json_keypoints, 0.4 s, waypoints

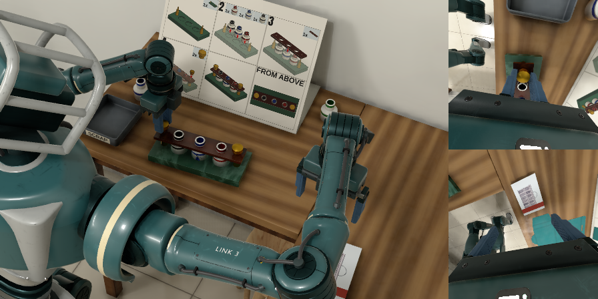R 361 -448 243, 0 0 -100, 0 -100 0, 110. L 472 28 95, -1 0 -100, 100 2 -1, 26. Base. Camera -505 -719 1412, 56 33 -76, 53 -85 2
{"right": {"points": [361.1, -448.4, 362.5, 361.1, -383.4, 242.5, 361.2, -513.4, 242.5]}, "left": {"points": [473.1, 27.5, 215.3, 494.5, 28.1, 95.1, 448.9, 27.1, 95.6]}, "base": [0.0, 0.0, 0.000]}

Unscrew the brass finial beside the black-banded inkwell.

{"right": {"points": [361.1, -448.4, 362.4, 361.1, -383.4, 242.4, 361.1, -513.4, 242.4]}, "left": {"points": [473.1, 27.5, 213.6, 493.0, 28.0, 93.3, 450.4, 27.4, 93.8]}, "base": [0.5, -0.5, 0.000]}
